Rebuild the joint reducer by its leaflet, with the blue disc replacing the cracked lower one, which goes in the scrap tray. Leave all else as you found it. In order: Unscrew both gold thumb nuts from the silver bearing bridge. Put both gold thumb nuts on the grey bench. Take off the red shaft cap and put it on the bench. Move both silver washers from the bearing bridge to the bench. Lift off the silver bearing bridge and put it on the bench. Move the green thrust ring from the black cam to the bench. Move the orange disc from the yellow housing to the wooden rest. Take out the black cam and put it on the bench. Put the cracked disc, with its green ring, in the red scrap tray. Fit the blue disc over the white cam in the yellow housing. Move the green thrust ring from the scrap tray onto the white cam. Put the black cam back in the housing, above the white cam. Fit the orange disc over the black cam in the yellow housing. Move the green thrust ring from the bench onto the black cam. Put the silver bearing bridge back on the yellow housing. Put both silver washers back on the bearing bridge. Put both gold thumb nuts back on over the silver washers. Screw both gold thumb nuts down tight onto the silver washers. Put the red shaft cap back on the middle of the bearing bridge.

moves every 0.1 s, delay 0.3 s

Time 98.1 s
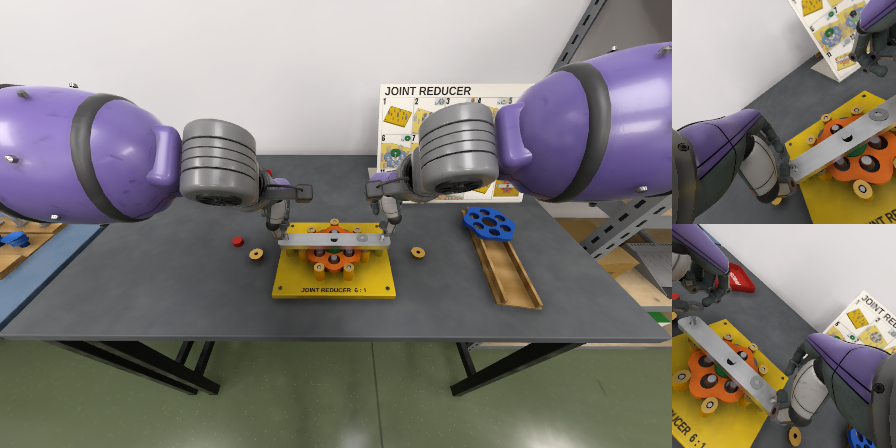C545 R521576327501600500467500595014t517526607i517567608m506543575r490540566e599510281 L476579325500600500501500400009t517470606i518436608m506456568r490458560e404520280 E500545

R496505500e499504502
R498503499
hold
hold
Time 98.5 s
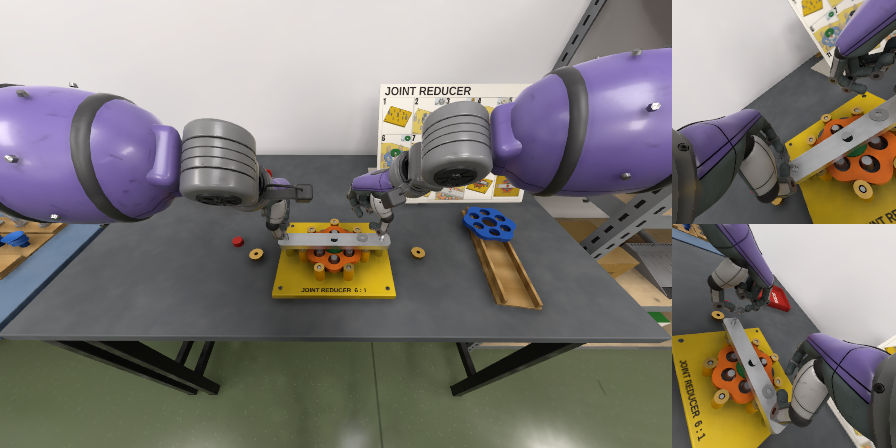C545 R516578327500600500442500582014t517526607i517567608m506543575r490540566e599511282 L476579325500600500501500400009t517470606i518436608m506456568r490458560e404520280 E500545

hold
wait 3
R500506501
R501513502
R501518501499499500500
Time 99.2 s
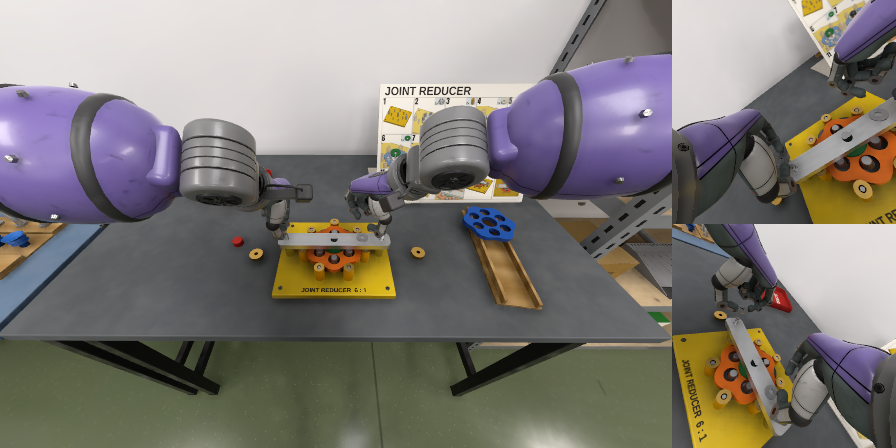C545 R515579327500600501442500582014t517526607i517567608m506543575r490540566e599511282 L476579325500600500501500400009t517470606i518436608m506456568r490458560e404520280 E500545

R501520501
R501516501500500500500
R501511500
R500506500
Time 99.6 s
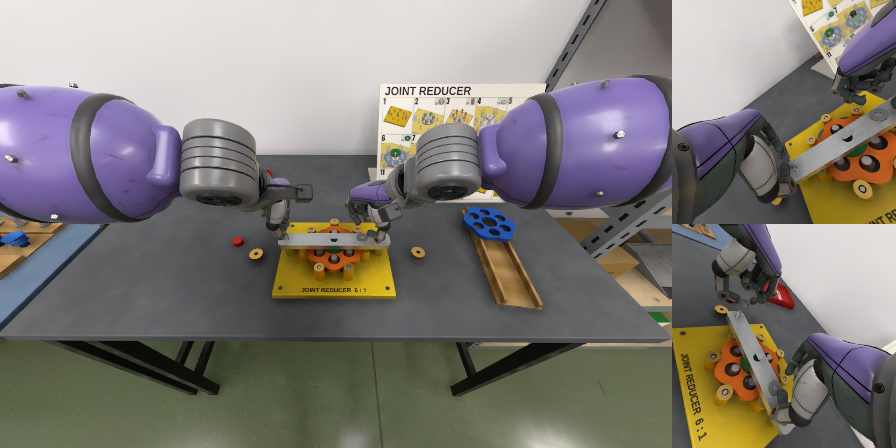C545 R516586327500600500442500581014t517526607i517567608m506543575r490540566e598515283 L476579325500600500501500400009t517470606i518436608m506456568r490458560e404520280 E500545

R500504500
hold
hold
Rt500503500i500497500
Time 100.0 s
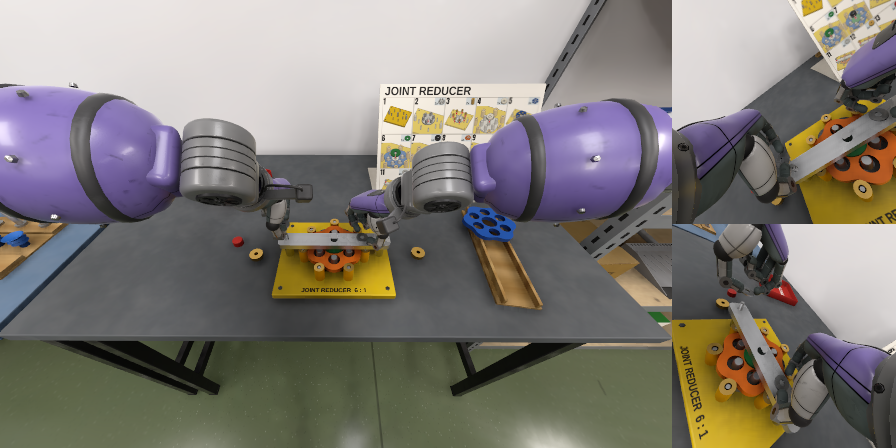C545 R516589327500600500442500581014t517526607i517567608m506543575r490540566e598518284 L476579325500600500501500400009t517470606i518436608m506456568r490458560e404520280 E500545

Rt500505500i501495500
Ri500500501
Ri500501500
Rt500502500
hold
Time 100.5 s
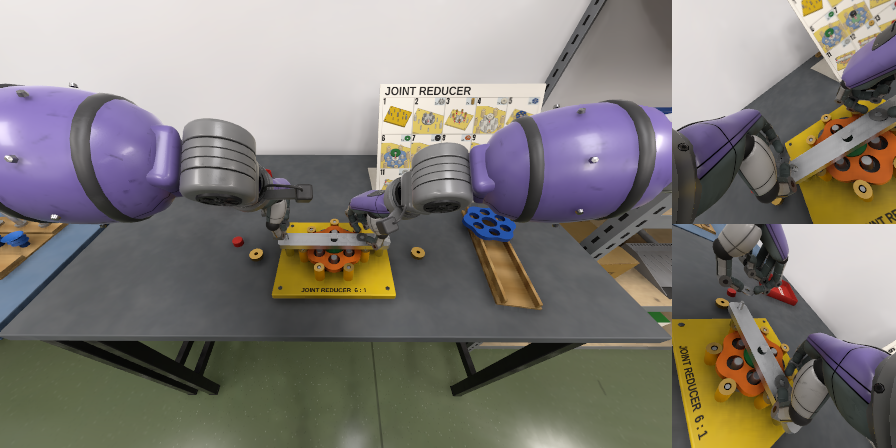C545 R516589328500600500442500581009t517530606i517566608m506543575r490540566e598518284 L476579325500600500501500400009t517470606i518436608m506456568r490458560e404520280 E500545

Rt500502500
Rt500502500
Rt500502500
Rt500499500i500499499
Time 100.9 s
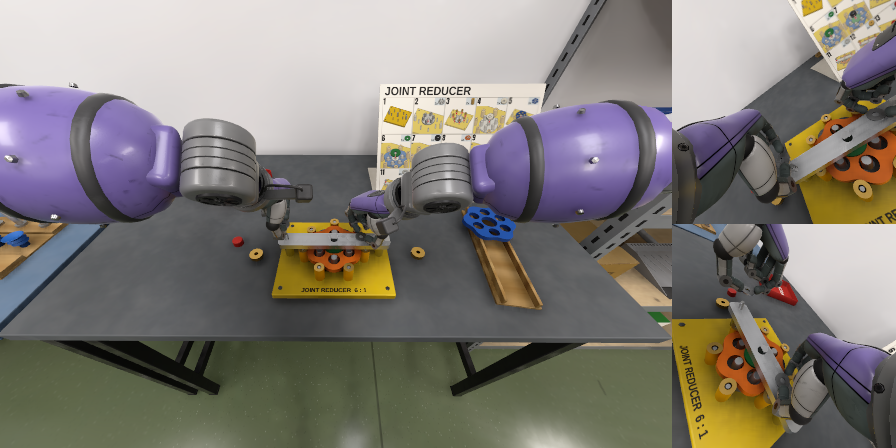C545 R516589327500600500442500581008t517532606i517567608m506543575r490540566e598518284 L476579325500600500501500400009t517470606i518436608m506456568r490458560e404520280 E500545

Rt500499499i500497499m500500499r500500499
Rt501502498i501494498m500500497r500500497
Rt501501499i501496499
R500499499i500498499m500500497r500500497
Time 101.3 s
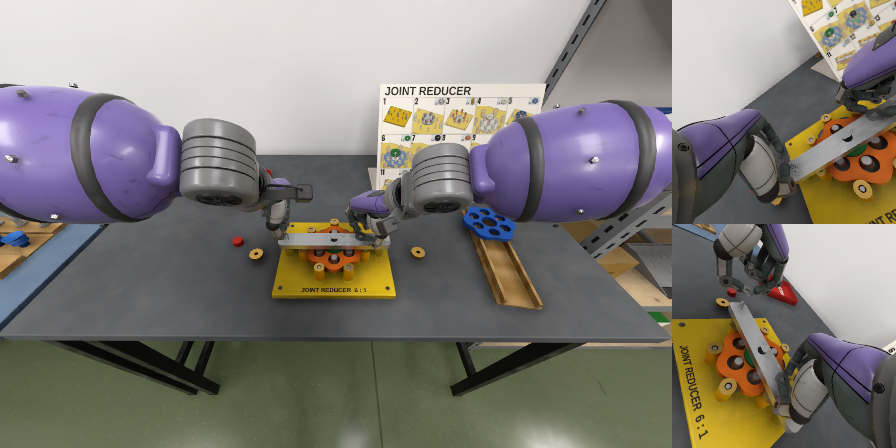C545 R516589327500600500442500581007t517533606i517567608m506543574r490540566e598518284 L476579325500600500501500400009t517470606i518436608m506456568r490458560e404520280 E500545

Rt499500500m500500497r500500497
R499497499m500500497
R499495500t500501500i501497499m500500497r500501498
R500494500i500497499m500500497r500501498
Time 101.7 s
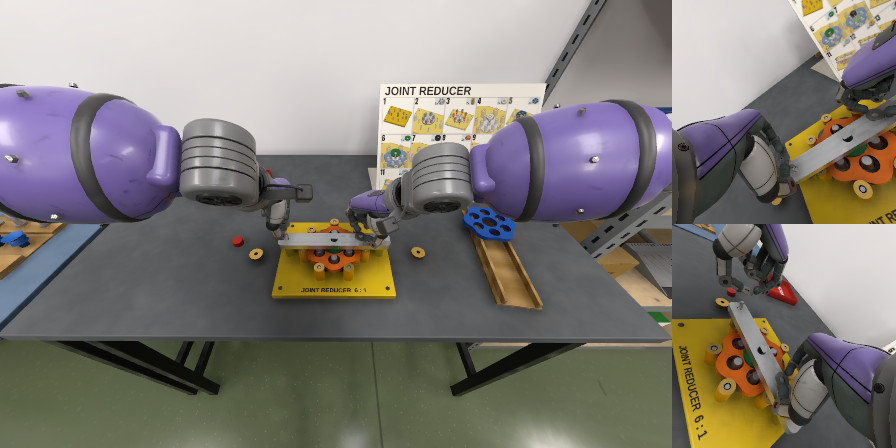C545 R516589327500600500442500581007t518533606i517566608m506543570r490540562e598518284 L476579325500600500501500400009t517470606i518436608m506456568r490458560e404520280 E500545

R500494500t500502499r500501498e499493499
R499489500t500502501i500497501m500500507r500499506
R499483500t500502501i500497502
R500482499t500502501i500497501
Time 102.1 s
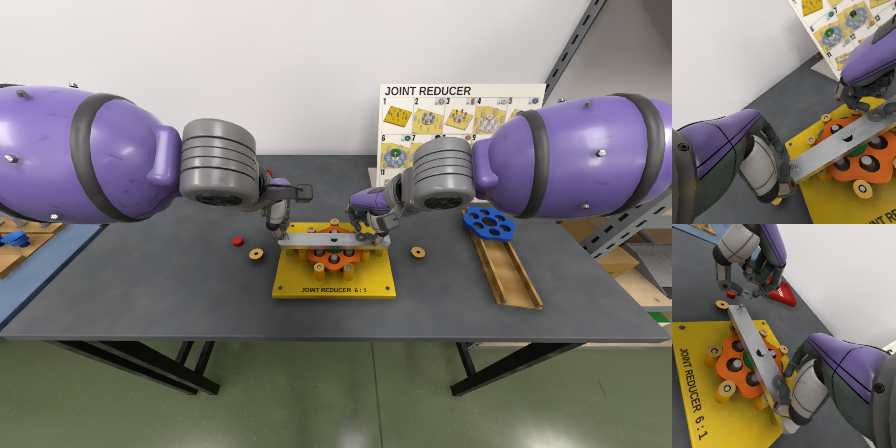C545 R516586327500600500442500581004t518534605i518562606m506544567r490541560e598516283 L476579325500600500501500400009t517470606i518436608m506456568r490458560e404520280 E500545

R500485499t500502500i501495500
R500492500t500502500i501495500
Rt500502500i501495500
Rt500502500i500495500
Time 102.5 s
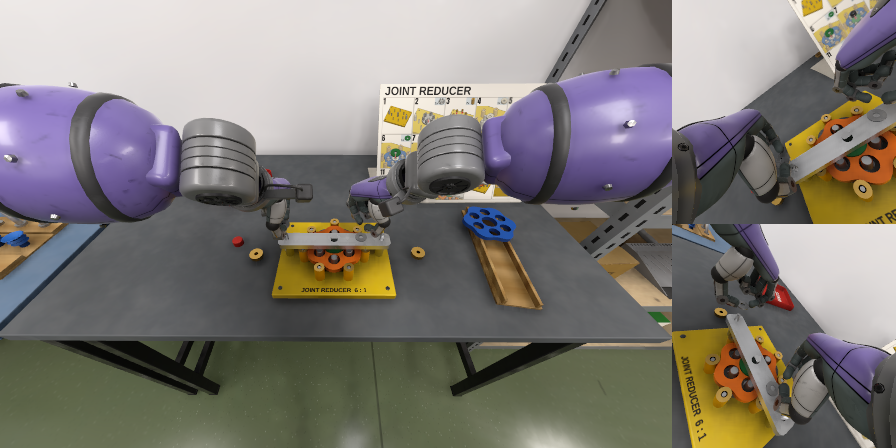C545 R516580327500600500442500581000t518536606i518559608m506543574r490540566e599512282 L476579325500600500501500400009t517470606i518436608m506456568r490458560e404520280 E500545

Rt500502500i500495500
Rt500503500
R500500500t500504500
Rt500504499
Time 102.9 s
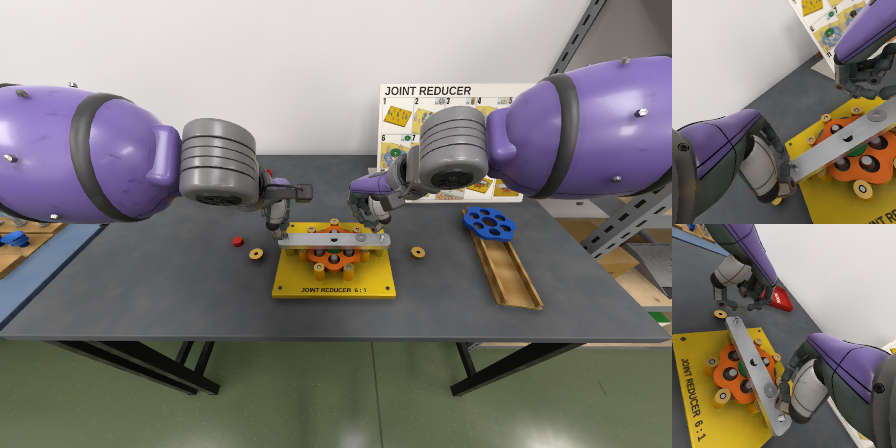C545 R516579327500600500442500581000t518538607i519553608m506543574r490540566e599512282 L476579325500600500501500400009t517470606i518436608m506456568r490458560e404520280 E500545

Rt500502498i501497498m500500499r500500499
Rt500504497i501495496m500500497r500500497
Ri501494496
R500500500500499500500i501495497
R499502500500493500500t500500499i500500499
R499506500500487500500t500492502i499510500m500500501r500500502
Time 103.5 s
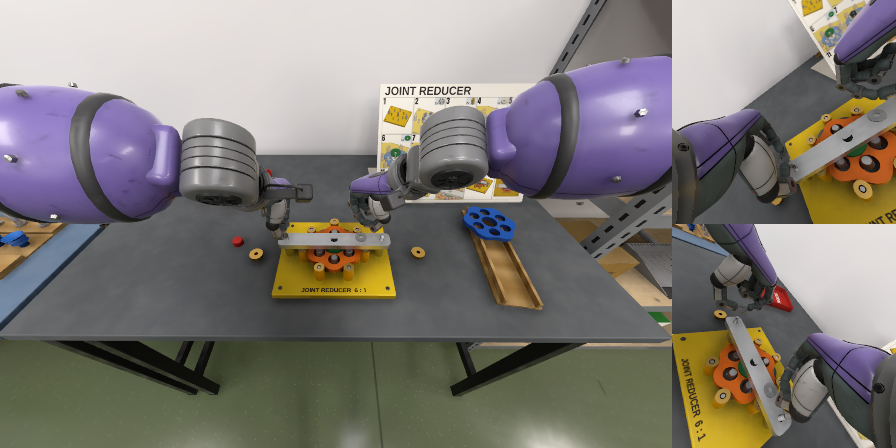C545 R516579327500600500442500581000t517540606i519551608m507544573r490540564e599512282 L476579325500600500501500400009t517470606i518436608m506456568r490458560e404520280 E500545

R499512501500483500500t500486501i498516500m500500502r500500503
R499516501500483500500t500487501i498515500e500507502
R499518501500489500500m500500502e499507503
R500516500t500497499e498506503
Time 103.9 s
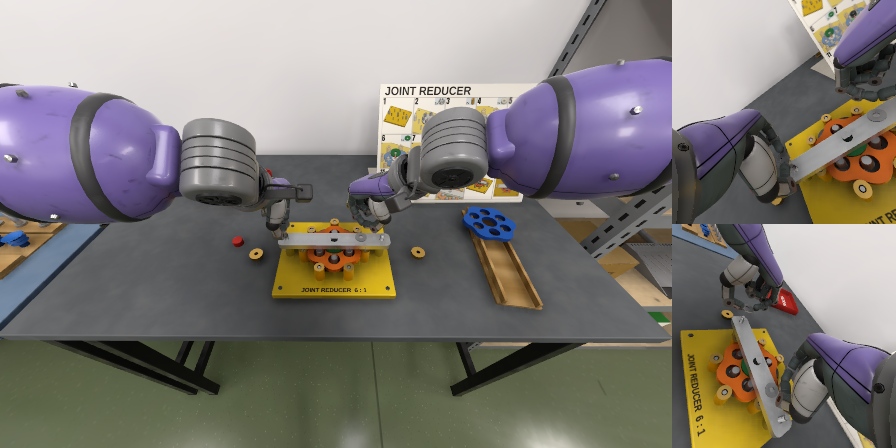C545 R515582327500600500429500571003t517534607i518560608m507544573r490540565e599514282 L476579325500600500501500400009t517470606i518436608m506456568r490458560e404520280 E500545

R500512500
R500506500
hold
hold
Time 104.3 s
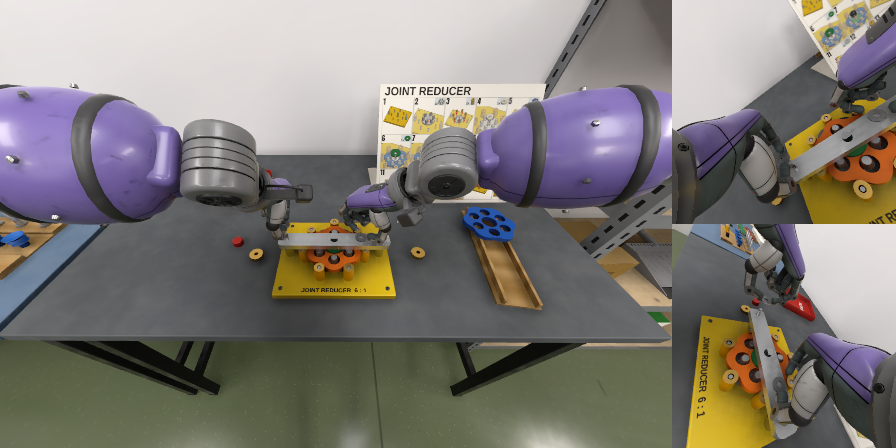C545 R515588327501600500423500563015t517526607i517568608m507543574r490540566e599516283 L476579325500600500501500400009t517470606i518436608m506456568r490458560e404520280 E500545

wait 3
Ri500500501
hold
hold
Rt500505500i500495500
hold
Ri501495500
Ri500495500
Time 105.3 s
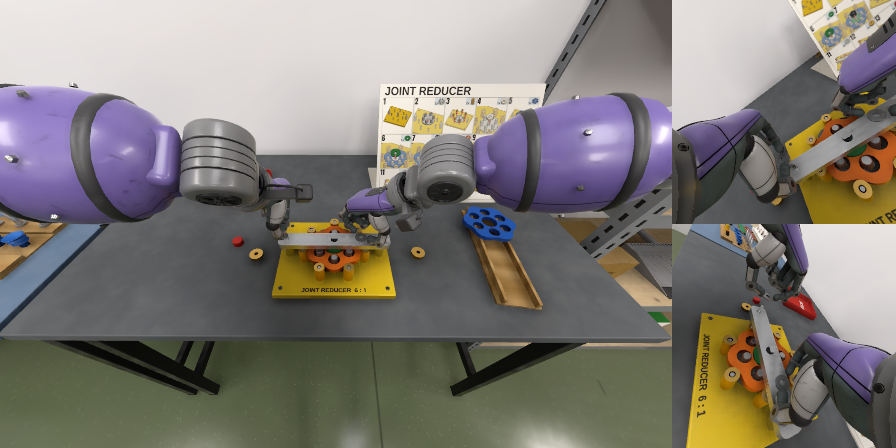C545 R515589328500600500423500564015t517526606i517568608m507543574r490540566e599516283 L476579325500600500501500400009t517470606i518436608m506456568r490458560e404520280 E500545

Rt500499500i500499500
Rt500499499i500498499m500500499r500500499
Rt500502498i501496497m500500497r500500497
Rt500504498i501494498
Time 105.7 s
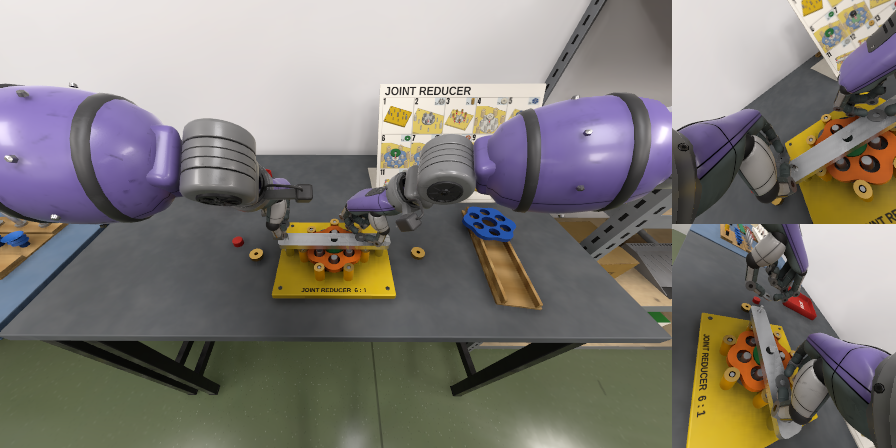C545 R515589328500600500423500564009t517530607i518563608m507543574r490540566e599516283 L476579325500600500501500400009t517470606i518436608m506456568r490458560e404520280 E500545

Rt500503499i500496499m500500497r500500497
Rt500501500i500497500m500500497r500500497
Rm500500497
Rm500500497r500501498
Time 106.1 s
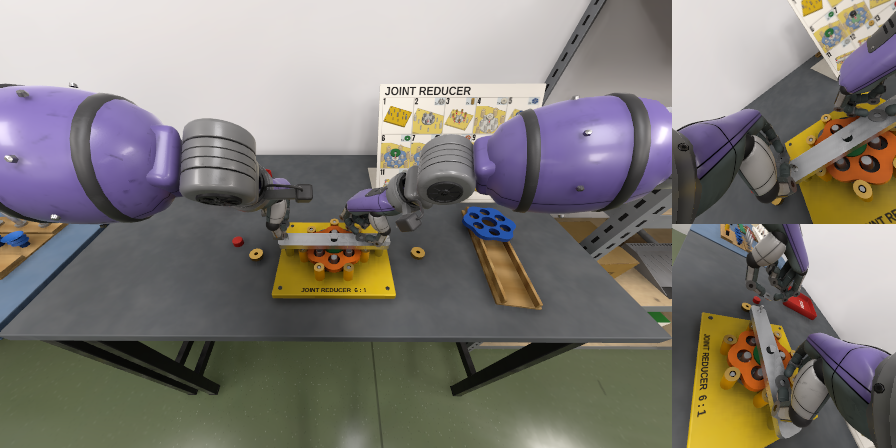C545 R515589328500600500423500564009t517530606i518563608m507544571r490540563e599516283 L476579325500600500501500400009t517470606i518436608m506456568r490458560e404520280 E500545

Ri501496499
Rt501502498i501496498m500501498r500501498
Rt501503498m500501498r500501498
Ri500495498m500501498r500501498
Rt499502499i500496499
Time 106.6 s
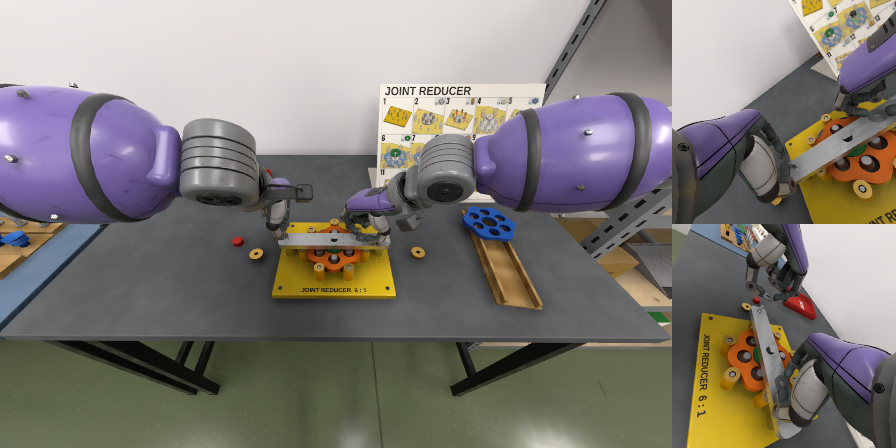C545 R515589328500600500423500564009t517530607i518563608m507544568r490541560e599516283 L476579325500600500501500400009t517470606i518436608m506456568r490458560e404520280 E500545

Rt499501499i500497499
Rt499502499m500499501r500500501
R500500500i501496498
R500499499t500503498m499500500r499500500
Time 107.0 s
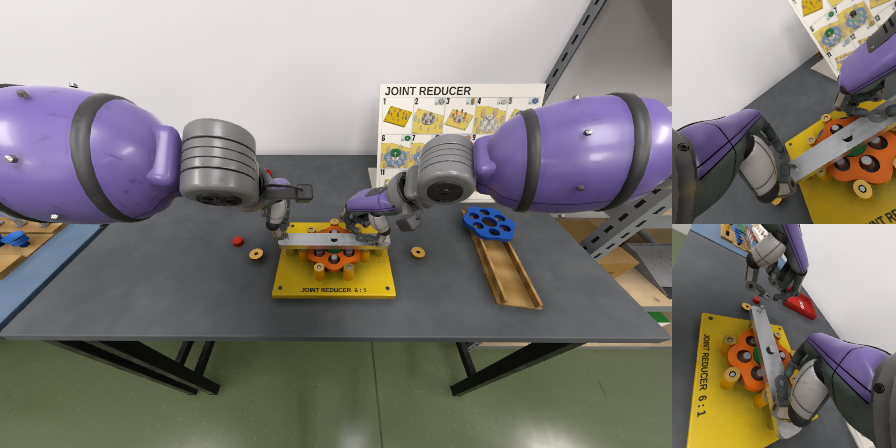C545 R515589328500600500423500564009t518530607i518563608m507545565r490542558e599516283 L476579325500600500501500400009t517470606i518436608m506456568r490458560e404520280 E500545

R500497499i501495498m500501498r500501499
R500495500r500501498
R500494501
R499491501
